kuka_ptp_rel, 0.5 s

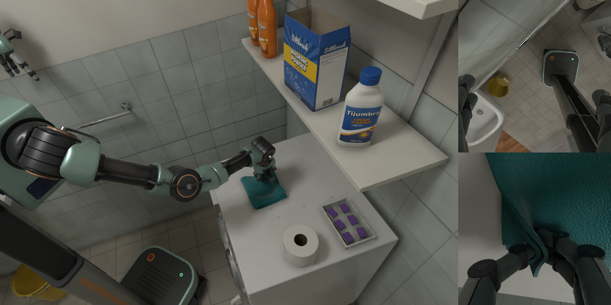R joints 28 31 45 39 -68 -167, 558 -508 38, 23 10 -97, -77 63 -12, 0, tips 0 -4 145, 12 10 148, -12 10 147. L joints 18 142 129 -37 77 -66, 314 326 547, 0 0 -100, 0 -100 0, 126, tips 0 75 145, 12 -74 147, -12 -74 147. Torso joints 884. Camera -61 -830 954, 54 42 -73, 47 -87 -16

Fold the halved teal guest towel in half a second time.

R: PTP_REL {A1 -0.12, A2 0.17, A3 0.16, A4 0.17, A5 -0.10, A6 -0.03}
L: PTP_REL {A1 0.01, A2 -0.06, A3 0.00, A4 -0.04, A5 0.04, A6 0.03}
